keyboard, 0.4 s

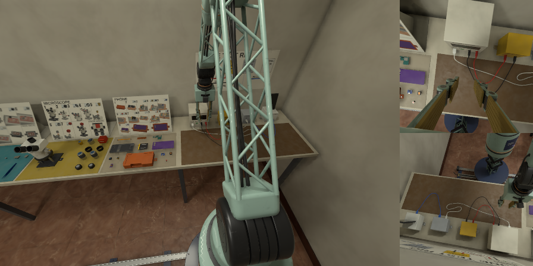R 27 636 810, 0 100 3, 99 0 10, 50. Base. Camera 831, 0 69 72, 100 0 0

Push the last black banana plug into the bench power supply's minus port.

> r6 s5
